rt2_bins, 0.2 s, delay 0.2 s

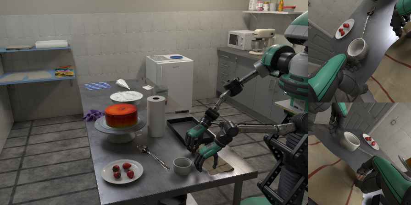R 620 -86 863, 18 5 -98, 95 24 19, 5, tips 15 36 124, 21 55 125, 4 56 125, -13 51 121, -28 53 110. L 645 102 881, -6 3 -100, -93 35 7, 50, tips 15 -14 124, 21 -79 125, 4 -79 125, -12 -80 122, -28 -82 109. Base. Camera 1228 1047 1594, -31 -89 -34, -94 33 -1

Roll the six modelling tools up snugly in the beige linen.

0 127 128 126 128 128 128 242 128 128 128 128 128 128 128 128 128 128 127 128 128 128 128 128 128 128 128 128 128 121 128 128 128 128 128 128 128 128 128 128 128 128 128 128 128 128 128 128
